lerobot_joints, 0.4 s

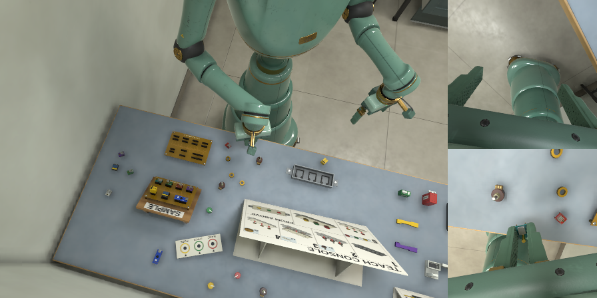R joints -7 18 -17 105 50 -111 73, 284 -235 901, 1 0 -100, -28 -96 0, 15. L joints 7 -2 -10 94 43 -126 54, 372 176 941, 0 0 -100, 0 -100 0, 110. Torso joints 549. Base. Camera 616 -485 1896, -32 15 -94, 41 91 0
{"right_j1.pos": -7.5, "right_j2.pos": 17.7, "right_j3.pos": -16.9, "right_j4.pos": 105.1, "right_j5.pos": 50.2, "right_j6.pos": -111.3, "right_j7.pos": 73.0, "right_grip.pos": 14, "left_j1.pos": 7.1, "left_j2.pos": -2.0, "left_j3.pos": -9.8, "left_j4.pos": 94.4, "left_j5.pos": 43.4, "left_j6.pos": -125.8, "left_j7.pos": 54.1, "left_grip.pos": 100, "t1.pos": 549.2, "forward.pos": 0.0, "left.pos": 0.0, "turn_left.pos": 0.0}

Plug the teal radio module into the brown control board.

{"right_j1.pos": -14.0, "right_j2.pos": 29.6, "right_j3.pos": -15.8, "right_j4.pos": 109.3, "right_j5.pos": 55.3, "right_j6.pos": -103.3, "right_j7.pos": 54.8, "right_grip.pos": 7, "left_j1.pos": 7.1, "left_j2.pos": -2.0, "left_j3.pos": -9.8, "left_j4.pos": 94.4, "left_j5.pos": 43.4, "left_j6.pos": -125.8, "left_j7.pos": 54.1, "left_grip.pos": 100, "t1.pos": 549.2, "forward.pos": 0.0, "left.pos": 0.0, "turn_left.pos": 0.0}
